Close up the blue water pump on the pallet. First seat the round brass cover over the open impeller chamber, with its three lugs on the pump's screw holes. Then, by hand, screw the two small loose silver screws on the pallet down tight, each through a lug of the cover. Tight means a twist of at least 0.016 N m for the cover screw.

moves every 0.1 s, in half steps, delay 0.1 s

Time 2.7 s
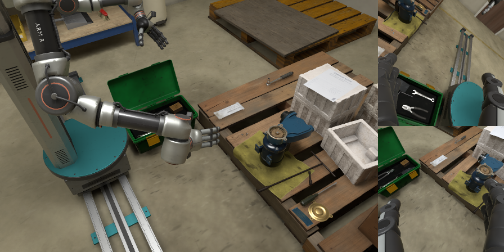C547 R497703422528557577596487474126t500425645i523574647m500574647r477574647e408626390 L445699573539551424435457438126t500576645i523426647m500426647r477426647e352641576

hold
B500498501
B500493504
B500487508
B500480512
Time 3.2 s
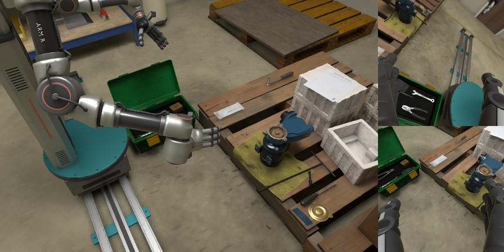C547 R498703421528557577596487475126t500425645i523574647m500574647r477574647e409626389 L445699572540551424436457437126t500576645i523426647m500426647r477426647e352641575

B500473516
B499466519
B498461522
B498456526
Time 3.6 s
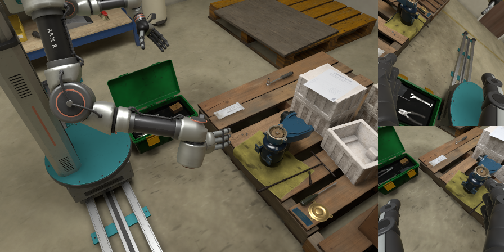C547 R508703418524557579597487480126t500425645i523574647m500574647r477574647e419626382 L447699566544551426439457434126t500576645i523426647m500426647r477426647e354641565

B497450529
B495445532
B493441534
B491438536
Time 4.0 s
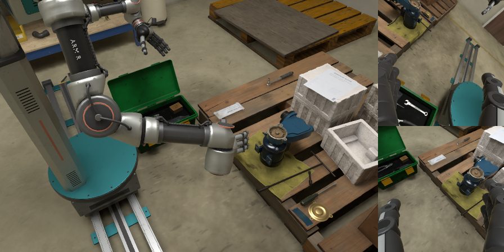C547 R526703411515557581599487490126t500425645i523574647m500574647r477574647e443626365 L450699552552551431446457428126t500576645i523426647m500426647r477426647e358641540

B489435537
B487433539
B484431540
B482430541
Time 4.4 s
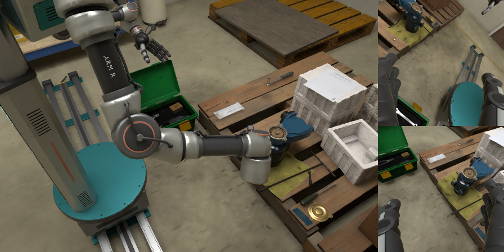C547 R543703405507557582599487500126t500425645i523574647m500574647r477574647e462626353 L452699537558551437454457423126t500576645i523426647m500426647r477426647e362641519

B480431541
B478433540
B476434539
B475437539
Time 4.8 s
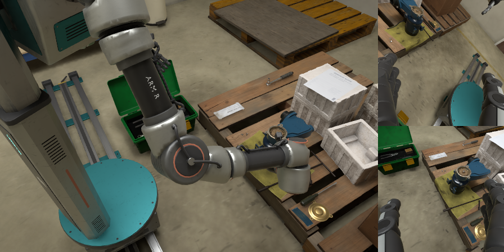C547 R560703397497557582598487513126t500425645i523574647m500574647r477574647e487626336 L454699517566551444464457417126t500576645i523426647m500426647r477426647e367641488

B474440538
B473444536
B474448534
B475453531
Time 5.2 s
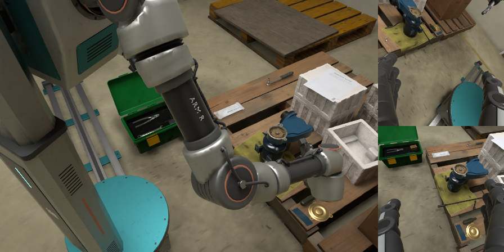C547 R574703391487557581596487524126t500425645i523574647m500574647r477574647e509626322 L455699498572551452474457414126t500576645i523426647m500426647r477426647e372641459

B476458528
B477462525
B479468522
B483474519
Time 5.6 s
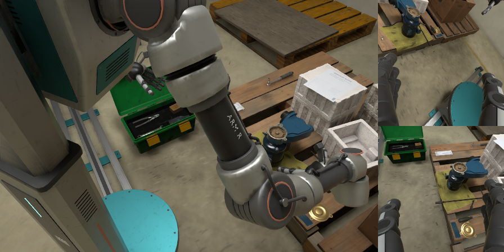C547 R583703386481557580594487532126t500425645i523574647m500574647r477574647e525626311 L455699483575551459481457412126t500576645i523426647m500426647r477426647e376641436

B486479516
B489484512
B493490507
B496495503
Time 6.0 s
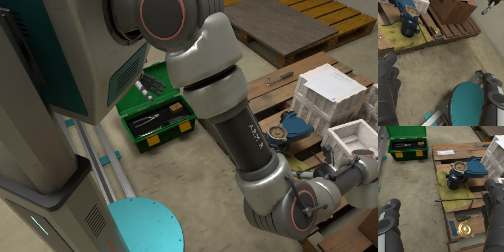C547 R587703384477557579592487536126t500425645i523574647m500574647r477574647e533626306 L455699475577551462485457411126t500576645i523426647m500426647r477426647e379641424

hold
hold
hold
hold
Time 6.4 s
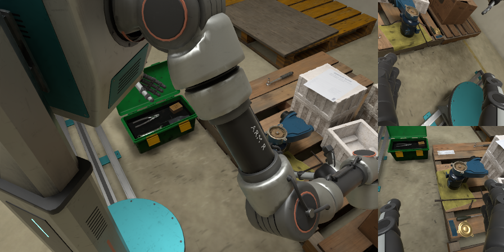C547 R587703384477557579592487536126t500425645i523574647m500574647r477574647e534626306 L455699475577551462485457411126t500576645i523426647m500426647r477426647e379641422

hold
Ri500503499r500503499
Ri500512495r500512495
Ri500518491r500518491
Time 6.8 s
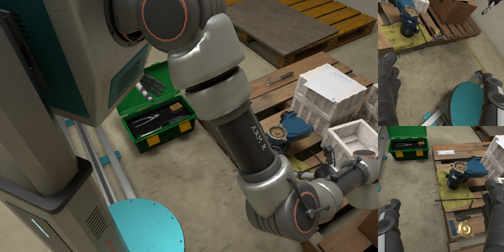C547 R587703384477557579592487536126t500425645i523578645m500574647r477578645e534626306 L455699475577551462485457411126t500576645i523426647m500426647r477426647e379641422

Ri500518490r500518490
Ri500518487r500518487
hold
Ri500506494r500506494
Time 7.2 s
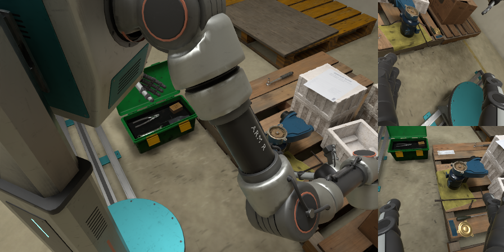C547 R587703384477557579592487536126t500424645i523600632m500574647r477600632e534626306 L455699474577551462485457411126t500576645i523426647m500426647r477426647e379641422

Ri500503497r500503497
Rt500501500m500499500
R502494498493480481500t500507500m500494500 L500472500
R506484497484452455500t500512500m500488500 L500434500
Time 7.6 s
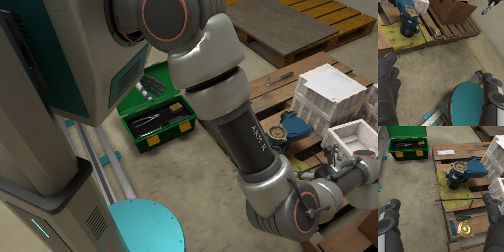C547 R587703384476558578591486538126t500425645i523602629m500573647r477602629e534626306 L455699474577551462485456411126t500576645i523426647m500426647r477426647e379641422

R515476494480438441500t500511500m500489500 L500414500
R521472493478434438500t500509499m500490499 L500410498
R527464494478434438500t500507499m500489499 L500408500
R533458497478436438500t500506500m500489500 L500408500
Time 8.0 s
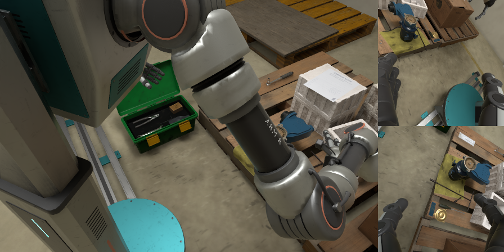C547 R591698382475579556552462577102t500438645i523603629m500558647r477603629e541620302 L455680474577552463485457411126t500576645i523426647m500426647r477426647e376642418

R536450499478438440500t500506500m500488500 L500408500
R540442504478438440500t500507500m500487495 L500408500
R541432508476440440500t500508500m500488491 L500408502e485494520
R539422512476442440500t500509500m500488485 L500410500e478492529
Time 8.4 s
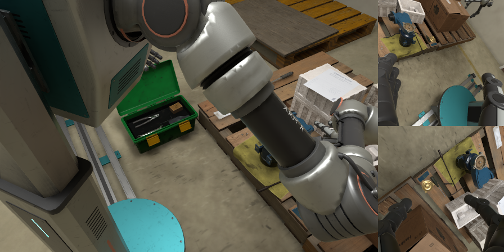C547 R599687382495594533492467594079t500445645i523603629m500542644r477603629e551609297 L455660474577552463486457411126t500576645i523426647m500426647r477426647e375642418

R536412515478444440500t500509499m500490489 L500410500e468488538
R534404519478446440500t500509495m500496493 L500408500e470486542
R529396522476450440500t500510492m500497498 L500408500e467482550
R523390525476454442500t500510489 L502410500e473480551
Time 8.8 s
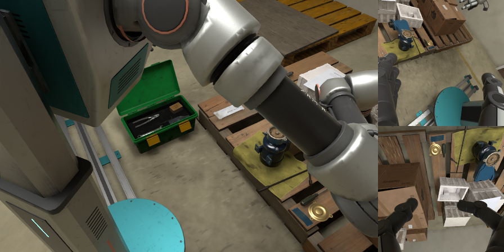C547 R608664386532593520441504580056t500457641i523603629m500530631r477603629e562593295 L455637474577552463486457411126t500576645i523426647m500426647r477426647e367638429

R513420520484468459500t500512488 L500438500
R507466509494488483500t500508496i500499501m500496499r500499501 L500474500
Rt500495503i500500501m500499500r500500501
R502502498t500497500
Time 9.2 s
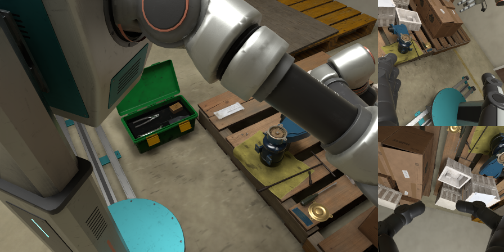C547 R610653388546587519432521570042t500468632i523602629m500528630r477602629e565587295 L455629474577551462485457411126t500576645i523426647m500426647r477426647e365636433

Rt500501496
Rt500505495m500501500
Rt500504498m500495498
Rt500498500m500501500 L500500502
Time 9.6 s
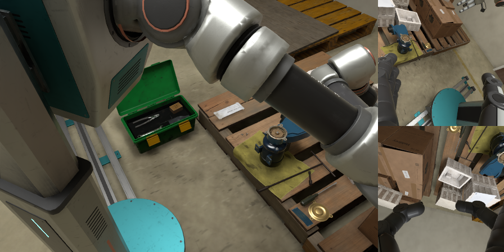C547 R611653388546587519432521571043t500468630i523601631m500528630r477601631e565588295 L455629475577551462485457411126t500576645i523426647m500426647r477426647e365636433

Rt500499500m500499500
Rt500501499i500502498m500503501r500502498
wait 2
L500502500
R500506500 L500506500
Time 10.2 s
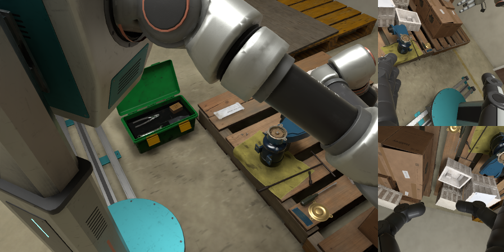C547 R611653388546587519432521571043t500469629i523601631m500529630r477601631e565588295 L455629475577551462485457411126t500576645i523426647m500426647r477426647e365636433

R500514500e496518499 L500514500e500514500
R500522500e498530498 L500522500e500526500
R500532500e498534498 L500530500e500534502
R500538500e500538500 L500538500e500538500
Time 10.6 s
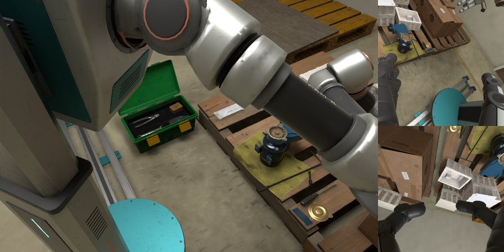C547 R611657388546587519432520571043t500469629i523601631m500529631r477601631e565591295 L455633475577551462485457411126t500576645i523426647m500426647r477426647e365639433

R500546500e500542500 L500546500e498542498
R500552500e498546502 L500552500e499544496
R500550500e498546500 L500550500e499542496
R500542500e498542500 L500542500e500540500
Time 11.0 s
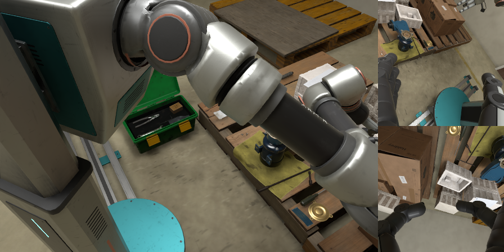C547 R611668388546587519432520571043t500469629i523601631m500529631r477601631e565600296 L455643475577551462485457411126t500576645i523426647m500426647r477426647e365648433

R500538500e500538500 L500540500e500540500
R500536500e500538498 L500538500e500540500
R500540500e500540498 L500538500e500540500
R500542500e500540500 L500540500e500540500
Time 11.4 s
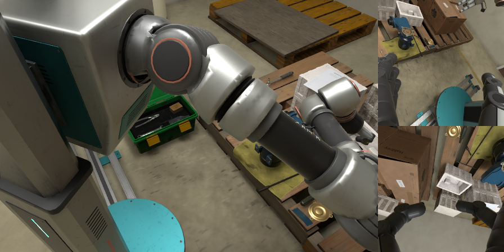C547 R611676388546587519432520571043t500469629i523601631m500529631r477601631e564609296 L455652475577551462485457411126t500576645i523426647m500426647r477426647e365657433

R500540500e500540500 L500540500e500540500
R500538500e500538498 L500538500e500540500
R500540500e500540500 L500540500e500540500
R500540500e500540500 L500540500e500540500
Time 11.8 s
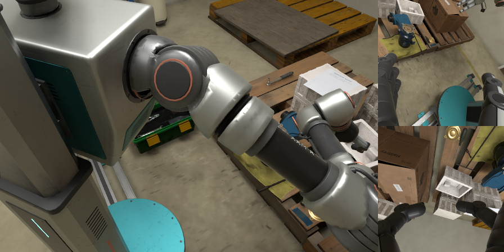C547 R611685388546587519432521571043t500469629i523601631m500529631r477601631e564618296 L455661475577551462485457411126t500576645i523426647m500426647r477426647e365666433

R500540500e500540498 L500540500e500540500
R500538500e500540498 L500538500e500540502
R500540500e500540500 L500540500e500542500
R500542500e500542500 L500542500e500542500
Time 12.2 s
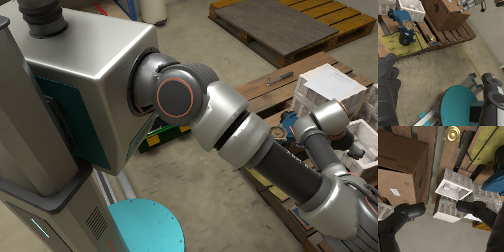C547 R611695388546587519432520571043t500469629i523601631m500529631r477601631e565629296 L455671475577551462485457411126t500576645i523426647m500426647r477426647e365677433

R500544500e500542500 L500544500e500542500
R500542500e500542500 L500542500e500542500
R500540500e500542500 L500540500e500542500
R500540500e500542498 L500540500e500542500
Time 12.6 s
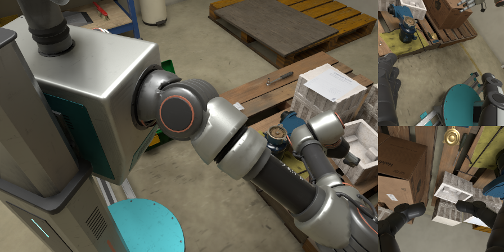C547 R611703388546587519432521571043t500469629i523601631m500529631r477601631e565636296 L455679475577551462485457411126t500576645i523426647m500426647r477426647e365684433

R500542500e500542500 L500542500e500542500
R500540500e500542500 L500540500e500542500
R500540500e500542500 L500540500e500542500
R500542500e500542500 L500542500e500542500
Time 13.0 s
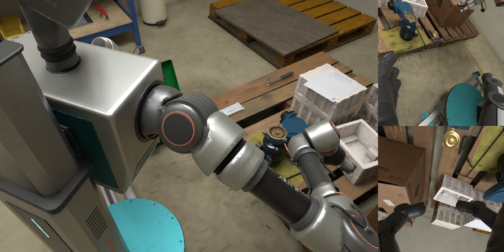C547 R611712388546587519432521571043t500469629i523601631m500529631r477601631e564645296 L455688475577551462485457411126t500576645i523426647m500426647r477426647e365693433

R500542500e500540500 L500542500e500542500
R500538500e500538498 L500538500e500540502
R500530500e500536498 L500530500e501538504
R500520500e500526498 L500520500e501530504
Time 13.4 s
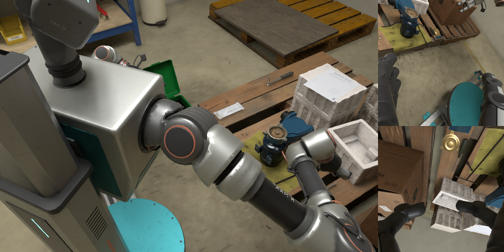C547 R611721388546587519432520571043t500469629i523601631m500529631r477601631e565654295 L455697475577551462485457411126t500576645i523426647m500426647r477426647e365702433

R498512500 L500510500e500516502
L500504500
hold
hold
hold
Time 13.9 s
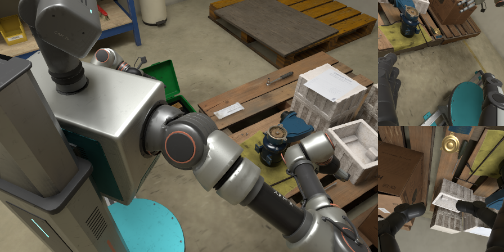C547 R610723388546587519432521571043t500469629i523601631m500529631r477601631e565658295 L455699475577551462485457411126t500576645i523426647m500426647r477426647e365706433

hold
L500502500
R502506500 L500508500
R502516500e500516500 L500516500e500516500
R500526500e500526498 L500524500e502528500
R498532500e500534498 L500530500e502534500
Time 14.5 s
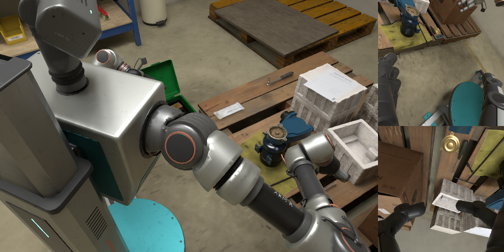C547 R611725388546587519432520571043t500469629i523601631m500529631r477601631e565661295 L455702475577551462485457411126t500576645i523426647m500426647r477426647e365709433

R500538502e500538500 L500538500e500536500
R500546500e500544500 L500548500e498540498
R500552500e498544500 L500550500e499542496
R500546500e498542500 L500544500e498540498
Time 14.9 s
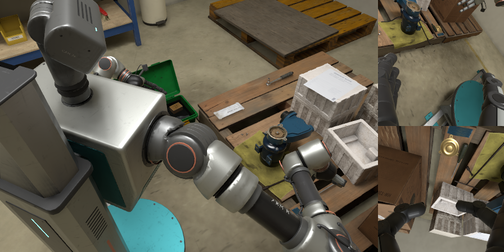C547 R611733388546587519432520571043t500469629i523601631m500529631r477601631e565668295 L455709475577551462485457411126t500576645i523426647m500426647r477426647e365716433

R500538500e500540500 L500540500e500540500
R500540500e500540500 L500542500e500542500
R500544500e500542500 L500544500e500542500
R500540500e500540498 L500540500e500540500
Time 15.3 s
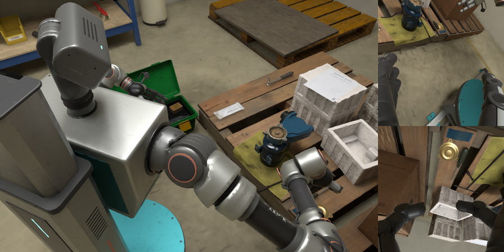C547 R611743388546587519432520571043t500469629i523601631m500529631r477601631e564677296 L455719475577551462485457411126t500576645i523426647m500426647r477426647e365725433

R500540500e500540498 L500540500e500540500
R500540500e500540498 L500538500e500540500
R500542500e500542500 L500542500e500540500
R500540500e500540500 L500540500e500540500
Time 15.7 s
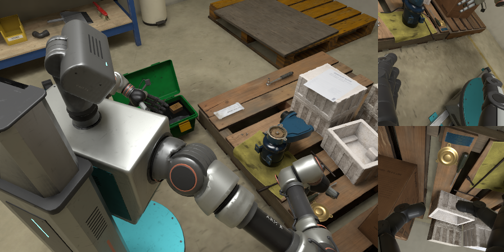C547 R611752388546587519432520571043t500469629i523601631m500529631r477601631e565686296 L455728475577551462485457411126t500576645i523426647m500426647r477426647e365734433

R500538500e500540498 L500538500e500540500
R500540500e500540498 L500540500e500540500
R500542500e500540500 L500542500e500540500
R500540500e500540500 L500540500e500540500
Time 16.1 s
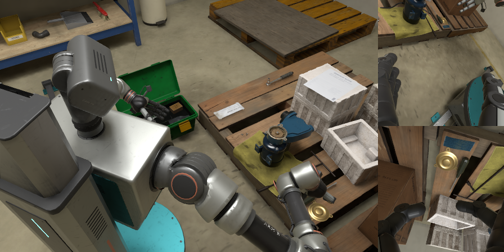C547 R611761388546587519432520571043t500469629i523601631m500529631r477601631e564695296 L455737475577551462485457411126t500576645i523426647m500426647r477426647e365743433

R500540500e500540498 L500540500e500540500
R500538500e500540498 L500538500e500540500
R500540500e500540498 L500540500e500540500
R500540500e500540500 L500540500e500540500
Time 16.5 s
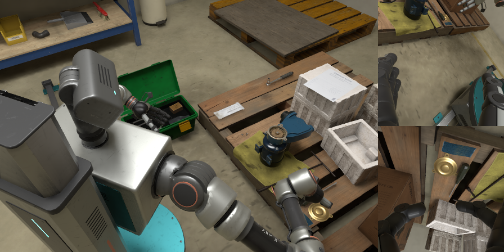C547 R611770388546587519432521571043t500469629i523601631m500529631r477601631e564704296 L455746475577551462485457411126t500576645i523426647m500426647r477426647e365751433

R500540500e500540500 L500540500e500540500
R500540500e500540500 L500540500e500540500
R500540500e500540498 L500538500e500540500
R500540500e500540500 L500540500e500540500
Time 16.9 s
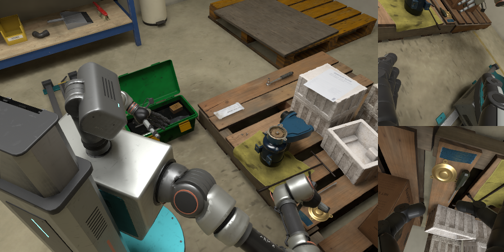C547 R611778388546587519432521571043t500469629i523601631m500529631r477601631e564713296 L455754475577551462485457411126t500576645i523426647m500426647r477426647e365760433

R500540500e500540500 L500540500e500540500
R500540500e500540500 L500540500e500540500
R500538500e500540498 L500538500e500540500
R500532500e500536498 L500532500e500540502
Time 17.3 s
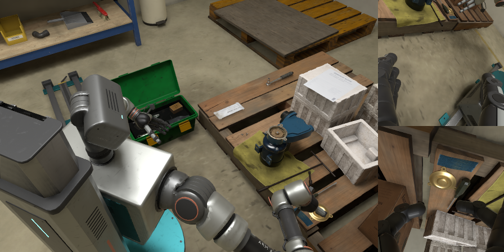C547 R611787388546587519432521571043t500469629i523601631m500529631r477601631e564721296 L455763475577551462485457411126t500576645i523426647m500426647r477426647e365769433

R500524500e500530498 L500524500e501534504
R500516500e500520498 L500516500e502522502
hold
hold
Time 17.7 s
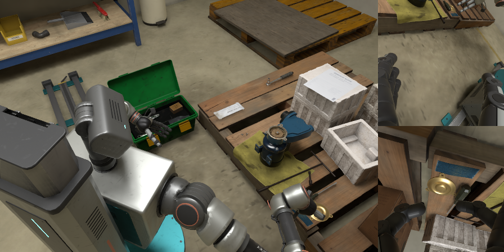C547 R611793388546587519432521571043t500469629i523601631m500529631r477601631e565728295 L455769475577551462485457411126t500576645i523426647m500426647r477426647e366776433

hold
hold
hold
R518516513489484509500
R537530523477470517500
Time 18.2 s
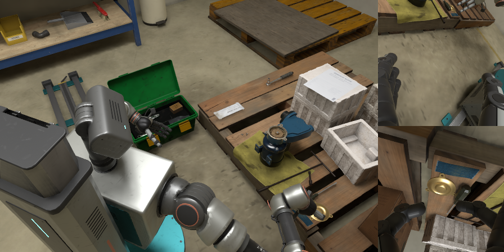C547 R611793388546587519432521571043t500469629i523601631m500529631r477601631e565728295 L455769475577551462485457411126t500576645i523426647m500426647r477426647e366776433

R543530522475466521500
R540524518477466521500
R536524517479464523500
R534524519479462523500
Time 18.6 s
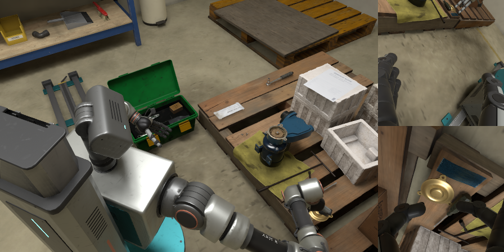C547 R620800393527596511413519545043t500469629i523601631m500529631r477601631e575722311 L455769475577551462485457411126t500576645i523426647m500426647r477426647e366776433

R536526519481462524500
R535526521484464524500
R533526521487468522500
R529524520490472517500
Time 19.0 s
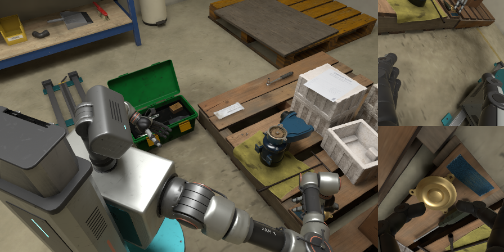C547 R627806397507600503402506517043t500469629i523601631m500529631r477601631e576731328 L455769475577551462485457411126t500576645i523426647m500426647r477426647e366776433

R518514513495484509500
hold
hold
R500502500500500498500
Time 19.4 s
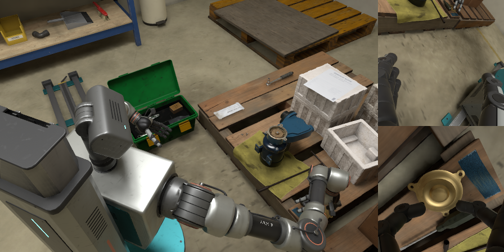C547 R630808399500600500400500507043t500469629i523601631m500529631r477601631e576733335 L455769475577551462485457411126t500576645i523426647m500426647r477426647e366776433

hold
R500502500
R502516500
R504530501500498500500
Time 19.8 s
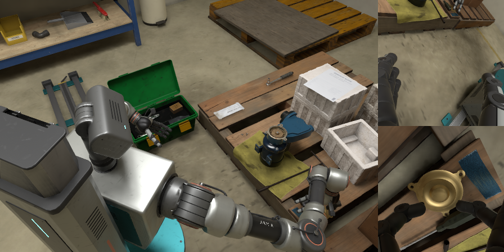C547 R630809399500600500400500507043t500469629i523601631m500529631r477601631e576734335 L455769475577551462485457411126t500576645i523426647m500426647r477426647e366776433

R502534500
R500528500500498498500
R500520500
R500516500
